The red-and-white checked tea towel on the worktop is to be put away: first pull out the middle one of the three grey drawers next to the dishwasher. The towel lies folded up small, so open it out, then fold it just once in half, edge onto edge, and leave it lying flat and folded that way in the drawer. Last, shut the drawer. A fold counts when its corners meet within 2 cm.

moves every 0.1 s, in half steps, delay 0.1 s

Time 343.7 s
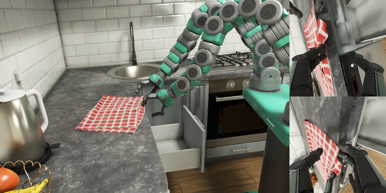C521 R492616557430569480566573520035t500455645i512509647m488505646e572514560 L499622524426561528557579478060t500539645i512462647m488462647e578522507

R498496500
R498494500t500505499i500492497m500496499 Lm500501500
R498488498t500504500
R496478498t500504500i500491498
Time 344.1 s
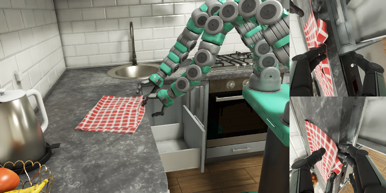C521 R492615557430569480566573520027t500462645i512509647m488502645e572513561 L499622524426561528557579478060t500539645i512462647m488462647e578522507

R494472494t500503500i500490497m500497500
R492472492m500497500
R493478490t500504500i500493498m500496500
R495482490t500505499i500495499m500496499
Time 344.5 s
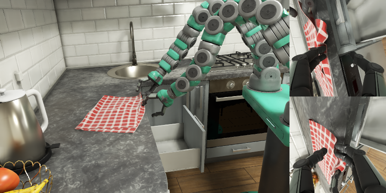C521 R491610556430569480566573520018t500465645i512501645m488499645e574510562 L499622524426561528557579479060t500539645i512462647m488462647e578522507

Rt500504500i500501502m500502502
Rt500504501i500502502
Rt500503501
Rt500504501
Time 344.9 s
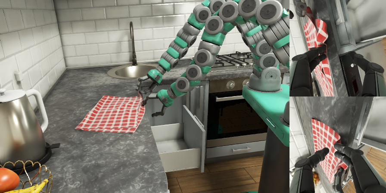C521 R490608555430568480566573520012t500470645i512499646m488499646e574508562 L499622524426561528557579478060t500539645i512462647m488462647e578522507

Rt500505500
Rt500506500
Rt500506500
Rt500506500
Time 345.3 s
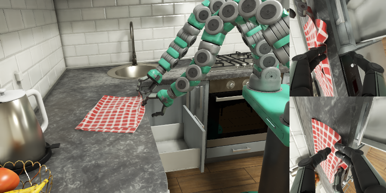C521 R490608555430568480565573520008t500475646i512500646m488500647e574508562 L499622524426561528557579479060t500539645i512462647m488462647e578522507

Rt500509499i500508500m500508500
R500498498500500498500t500502500i500518500m500518500
R500498498502498494500t500495500i500521500m500521500
R500500496501496490500t500494500
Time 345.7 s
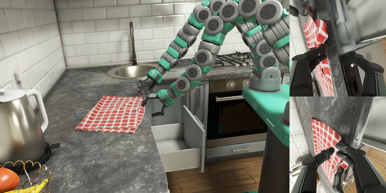C521 R490608554431569479566572520011t500482645i512510646m488510646e574507565 L499622524426561528557579479060t500539645i512462647m488462647e578522507

R496498500503494490500e497494546
R492496502504494492500e493494516
R490492503504496492500e491490480
R494496502505496490500e489492453 Lm500502500
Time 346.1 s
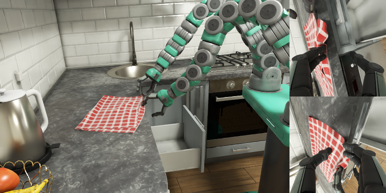C521 R489607554436574478570567524028t500477645i512522646m488522647e573506569 L499622524426561528557579479060t500539645i512462647m488462647e578522507

R496500500505496488500e489498445
R498502500503498486500e489504453
R496502498503498484500e488510459
R492504500507498482500e484514465
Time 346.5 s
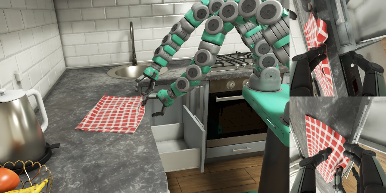C521 R489607554443580479575560528028t500477645i512522646m488522647e571506560 L499622524426561528557579479060t500539645i512462647m488462647e578522507

R488502499507498480500
R492504500505498480500
R496508500503498486500
R498512500502500492500
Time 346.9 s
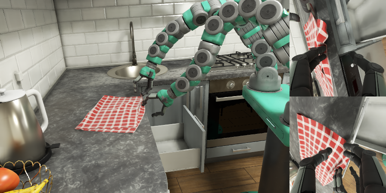C521 R487608554457589484583546532028t500477645i512522646m488522647e567510553 L499622524426561528557579479060t500539645i512462647m488462647e578522507

R500512500
R500510500
R500508500
R500506500
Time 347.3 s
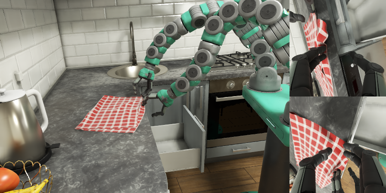C521 R487611554459590484584544532028t500477645i512522646m488522647e566512553 L499622524426561528557579479060t500539645i512462647m488462647e578522507

hold
hold
Rt500499500m500501500 Lm500501500
R502500500t500494500i500506500m500506500
R504498500t500494500
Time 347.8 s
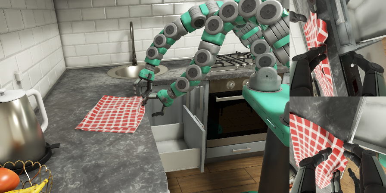C521 R487611554459590484584544532028t500477645i512522646m488522647e566512553 L499622524426561528557579479060t500539645i512462647m488462647e578522507

R508496502500498502500
R514496503
R518498507498498506500
R518500507497496510500
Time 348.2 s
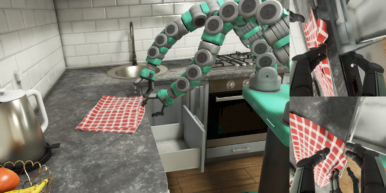C521 R489611555458589484583545533039t500471645i512528646m488528647e567511553 L499622524426561528557579478060t500539645i512462647m488462647e578522507

R519508511495494512500
R516512507493494514500
R512518507493494516500e507500560
R508518504493494518500e508508568
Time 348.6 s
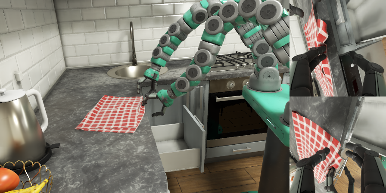C521 R493612557451584478577554534040t500471645i512528646m488528647e570507561 L499622524426561528557579479060t500539645i512462647m488462647e578522507

R504518506493496518500e509516580
R498516504495496516500e509526586
R494518502497496510500e504530570
R492518500e496526538
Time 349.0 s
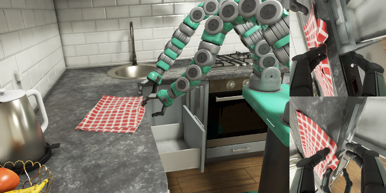C521 R493615557441576472568565533040t500471645i512528646m488528647e571511578 L499622524426561528557579478060t500539645i512462647m488462647e578522507

R488512501500498502500e491518515
R488508499
R490508501
R494508500
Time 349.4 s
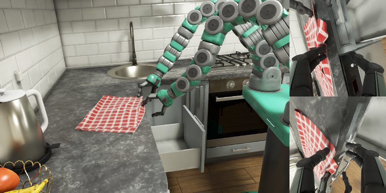C521 R491619557440574470567567533040t500471645i512528646m488528647e569516583 L499622524426561528557579479060t500539645i512462647m488462647e578522507

R500506500
hold
R504502500
R510502501
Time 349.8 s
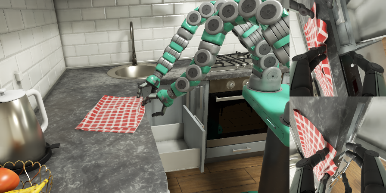C521 R491619557440574470566567533041t500470645i512528646m488528647e569517584 L499622524426561528557579478060t500539645i512462647m488462647e578522507

R514502501t500502500
R514502501
R514502499
R510500499t500503500
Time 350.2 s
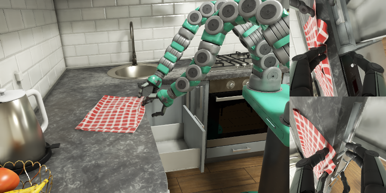C521 R493620558440574470566567533042t500469646i512528646m488528647e572517588 L499622524426561528557579478060t500539645i512462647m488462647e578522507

R506498500
R504498500t500504499
R502496500
R502494500
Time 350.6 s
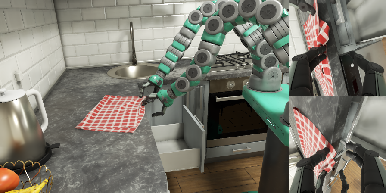C521 R495619558440574470566567533040t500471646i512528646m488528647e573516588 L499622524426561528557579479060t500539645i512462647m488462647e578522507

Rt500501500
Rt500499500
Rt500498500
hold
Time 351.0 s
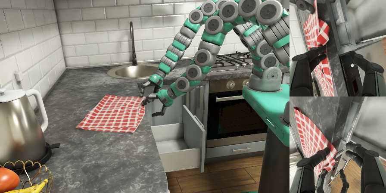C521 R495618558440574470566567533040t500472645i512528646m488528647e573516588 L499622524426561528557579479060t500539645i512462647m488462647e578522507

hold
R500494498498500502500t500504500i500495500m500495500 L500500500
R498490494 L500498500
R498492494498500504500t500504500i500495500m500495500 L500494498
R496494496t500504500i500495500m500495500 L500492496
